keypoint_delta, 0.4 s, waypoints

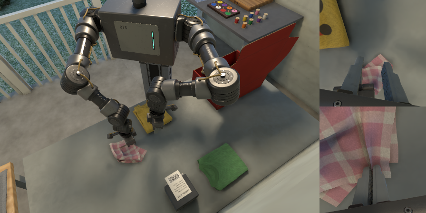R -210 981 445, 3 100 2, -46 0 89, 3. L -60 825 450, -11 99 -6, 14 -4 -99, 30. Base. Camera 1777, -4 82 58, 100 5 0

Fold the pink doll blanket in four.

R495477497501500495500500505 L500500499 B500500500
